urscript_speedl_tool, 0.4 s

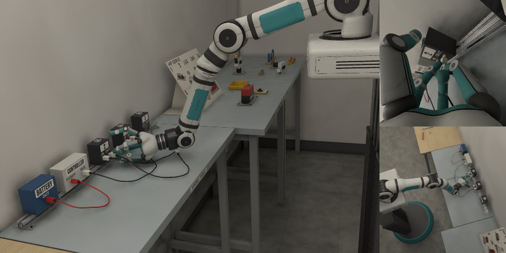R -305 557 1360, -98 12 -16, 18 87 -45, 58, tips 0 -74 147, -12 4 125, 8 14 148, 13 -17 93, -6 -5 145. Base. Camera 610, -2 33 94, 100 7 0

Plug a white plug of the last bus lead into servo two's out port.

speedl(in_tool([0.004, -0.002, 0.006, 0.00, 0.00, 0.00]), a=5)
rq_move(185)
set_thumb([0.000, 0.000, 0.000])
set_index([0.000, 0.000, 0.000])
set_middle([0.000, 0.000, 0.000])
set_ring([0.000, 0.000, 0.000])
set_little([0.000, 0.000, 0.000])
set_base([0.000, 0.000, 0.000])
